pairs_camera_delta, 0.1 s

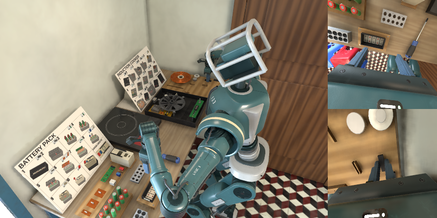R 334 -223 1881, 4 77 64, 41 -60 69, 13. L -54 240 1104, 4 77 64, 40 -60 69, 80. Base. Camera 1856, -4 -77 -64

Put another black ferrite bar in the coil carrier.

R: position x=+0 y=-6 z=-5 grip=-12
